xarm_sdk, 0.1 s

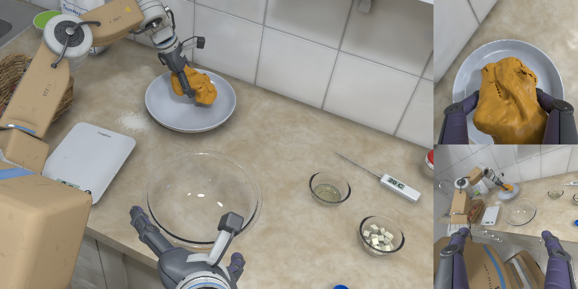R 277 3 383, 15 80 -58, 79 -45 -42, 126, tips 0 -74 146, 0 74 147. L 474 630 68, 40 -8 -91, -20 -98 0, 28, tips 0 25 131, 0 -19 132. Camera 172 -327 946, 25 63 -74, 95 -31 6
right.set_servo_cartesian([277.5, 3.3, 383.4, -144.0, -44.6, 33.5])
right.set_gripper_position(850)
right.move_thumb(0.0, -74.4, 146.1)
right.move_index(0.0, 73.6, 146.7)
left.set_servo_cartesian([474.4, 629.8, 68.0, -180.0, -24.3, -11.5])
left.set_gripper_position(190)
left.move_thumb(0.0, 25.4, 130.9)
left.move_index(0.0, -19.4, 132.0)

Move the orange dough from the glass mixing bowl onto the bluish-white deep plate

right.set_servo_cartesian([277.3, 3.3, 383.4, -144.0, -44.6, 33.4])
left.set_servo_cartesian([473.1, 628.2, 41.6, -180.2, -24.9, -11.6])
left.set_gripper_position(92)
left.move_thumb(0.0, 22.7, 129.1)
left.move_index(0.0, -15.4, 130.1)
